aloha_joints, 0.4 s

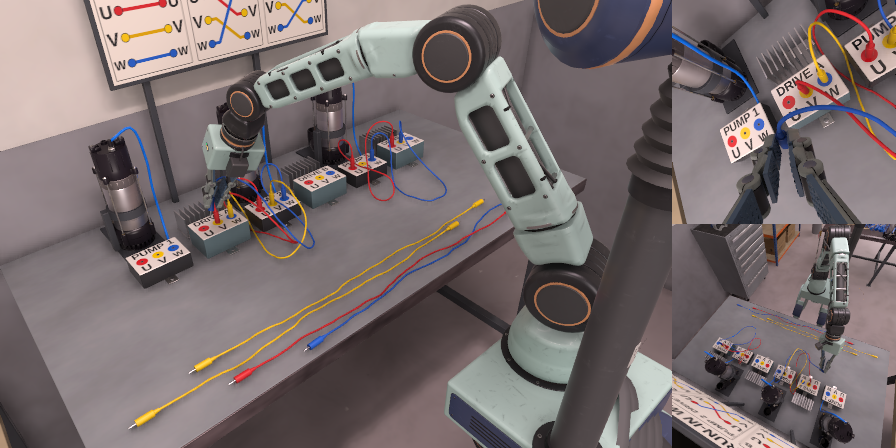R joints -19 27 3 87 -5 35 41, 663 233 173, 49 16 -86, -20 -94 -29, 11. Torso joints 244. Base. Camera -204 596 715, 65 -51 -56, -63 -77 -4
[-0.329, 0.476, 0.051, 1.511, -0.093, 0.612, 0.712, 0.08, 0.244, 0.000, 0.000, 0.000]

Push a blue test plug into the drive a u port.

[-0.388, 0.567, -0.013, 1.494, -0.322, 0.406, 0.552, 0.00, 0.244, 0.000, 0.000, 0.000]
